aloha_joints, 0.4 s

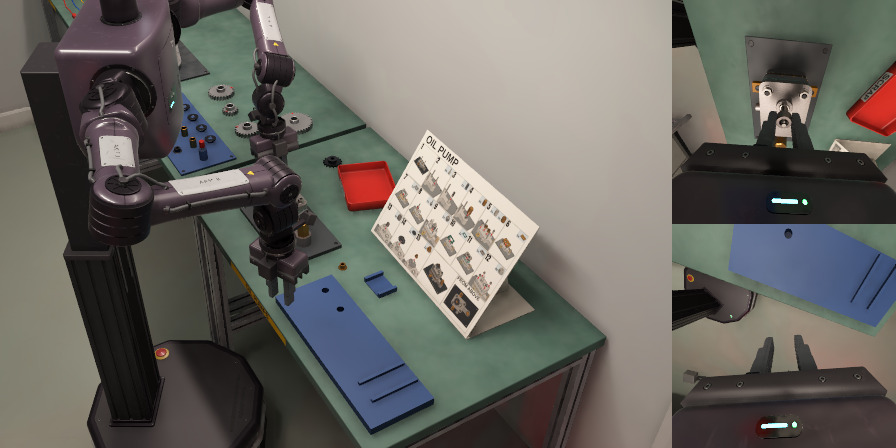R joints 103 78 -117 119 -76 -4 75, 373 -345 171, 0 0 -100, 82 -58 0, 29. L joints 83 51 -110 127 -62 -21 101, 336 130 113, 8 -15 -99, 87 50 0, 20. Torso joints 892. Base. Camera 490 -1447 1256, 0 77 -63, 100 0 0
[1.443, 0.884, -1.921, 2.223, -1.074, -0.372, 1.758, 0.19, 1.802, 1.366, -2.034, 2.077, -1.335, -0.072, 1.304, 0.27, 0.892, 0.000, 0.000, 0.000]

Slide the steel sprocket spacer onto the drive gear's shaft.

[1.418, 0.879, -1.932, 2.201, -1.047, -0.391, 1.731, 0.00, 1.802, 1.366, -2.034, 2.077, -1.335, -0.072, 1.304, 0.27, 0.892, 0.000, 0.000, 0.000]
